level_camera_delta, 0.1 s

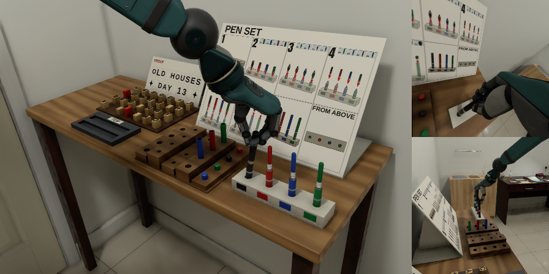R 71 333 579, -8 98 15, 99 10 -11, 0, tips 14 38 124, 25 56 126, 6 46 121. Camera 1257, -3 48 87, 100 7 0

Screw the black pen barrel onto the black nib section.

R498501497498496495500t501520492i496487495m499496498
